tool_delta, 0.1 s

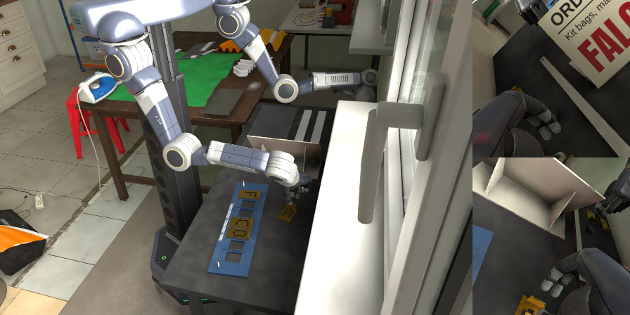R 119 813 920, 0 100 0, 54 0 84, 23, tips 15 28 124, 24 65 126, 6 65 125, -10 40 66, -21 39 59. L 373 801 1192, 1 100 -2, 42 1 91, 23, tips 15 -28 125, 24 -66 125, 6 -66 125, -10 -41 66, -21 -39 60. Base. Camera 1579, -4 57 82, 100 7 0

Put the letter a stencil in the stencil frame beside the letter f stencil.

R500500500500500500501t500501500m500500500r500501500l500500499 L476506512499501504501t500500499m500500499r500500500l500499499 B500500500
